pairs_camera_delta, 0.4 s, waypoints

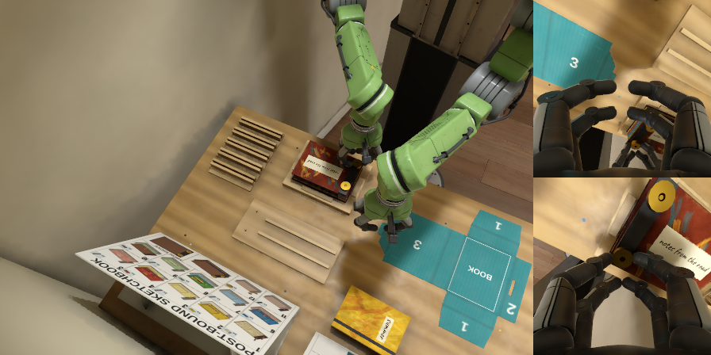R 236 -56 1067, 9 45 89, -99 8 6, 23, tips 19 -18 147, 18 21 147, -18 7 147, -18 -8 146. L 258 102 931, 10 45 89, -99 -2 12, 12, tips 18 14 131, 18 -14 131, -18 -14 131, -18 14 131. Base. Camera 1014, -9 -45 -89

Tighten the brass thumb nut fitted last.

R: position x=+8 y=+2 z=-3 rotation rx=+2.3 ry=+11.2 rz=+22.2 grip=-19 thumb thumb_x=+0 thumb_y=+9 thumb_z=-3 index index_x=+0 index_y=-13 index_z=-4 middle middle_x=+0 middle_y=-12 middle_z=-5 ring ring_x=+0 ring_y=+11 ring_z=-5 | L: position x=+0 y=+0 z=+0 grip=-1 thumb thumb_x=+0 thumb_y=+0 thumb_z=+0 index index_x=+0 index_y=+0 index_z=+0 middle middle_x=+0 middle_y=+0 middle_z=+0 ring ring_x=+0 ring_y=+0 ring_z=+0 | base forward=+0 left=+0 turn_left=+0.0
